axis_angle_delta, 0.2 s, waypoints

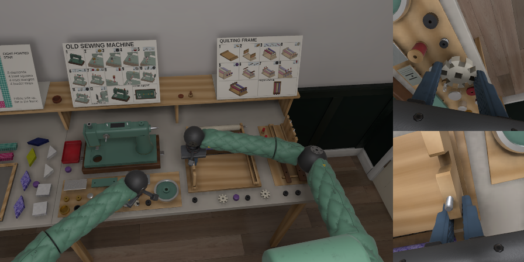R 752 185 107, 0 0 -100, 1 100 0, 12. L 576 460 126, 13 17 -98, -79 62 0, 44. Base. Camera -58 310 1391, 61 -10 -78, -11 -99 4

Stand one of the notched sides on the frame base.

right position: 0.0 0.0 -0.2; rotation: 0.37 -0.01 0.93 0.6; gripper: 0.0
left position: 0.1 0.0 0.0; rotation: 0.30 -0.83 0.48 0.2; gripper: 3.4
base: 0.0 0.0 0.0
